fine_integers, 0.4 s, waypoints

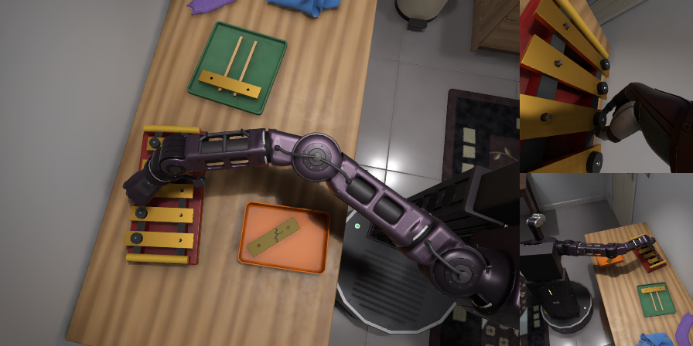R 146 -800 84, -12 -44 -89, 96 -27 0, 14, tips 12 19 104, 13 54 106, 5 36 62, -8 34 55, -18 33 50. Base. Camera 194 -478 892, -23 -10 -97, -38 93 -1
14555,-79985,8433,22381,16961,-5403,1350,1230,1914,10447,1279,5422,10606,484,3627,6188,-835,3409,5505,-1809,3295,4973,0,0,0

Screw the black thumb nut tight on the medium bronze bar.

14445,-80246,8433,29873,7549,-2805,0,1399,3708,10043,1475,3892,10034,489,3645,5742,-833,3407,5168,-1706,3399,4637,10,31,4
